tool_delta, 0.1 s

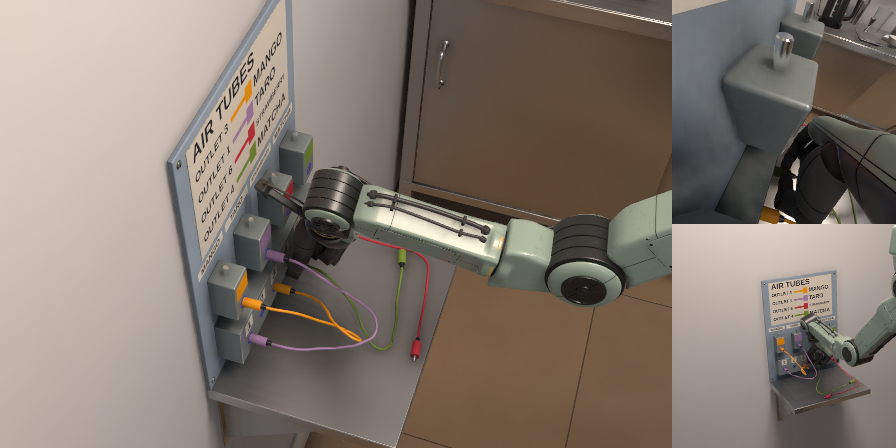R -44 1221 935, -38 91 -18, 41 34 85, 0, tips 19 43 129, 25 68 132, 8 54 76, -14 52 68. Camera 1291, 1 77 64, 100 -1 0

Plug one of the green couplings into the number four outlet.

R511500502500500500500t508523486i505477484m500500500r500500500
